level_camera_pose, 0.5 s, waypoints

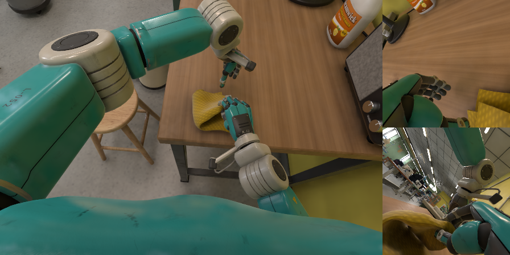R 66 354 206, -24 65 72, -13 -75 64, 3, tips 9 27 81, 12 40 82, 2 40 82, -8 35 81, -18 36 72. L 88 360 290, -9 96 -27, -62 -26 -74, 40, tips 9 -6 83, 14 -56 83, 2 -56 83, -8 -56 80, -18 -58 72. Camera 414, 0 91 41, 100 0 0
R516589301476565572487425564003t500500500i500500500m500500500r500500500l500500500 L522590323491596473438474426040t500500500i500500500m500500500r500500500l500500500

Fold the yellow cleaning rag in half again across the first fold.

R521588299486565574494424565000t504522488i501487495m500494497
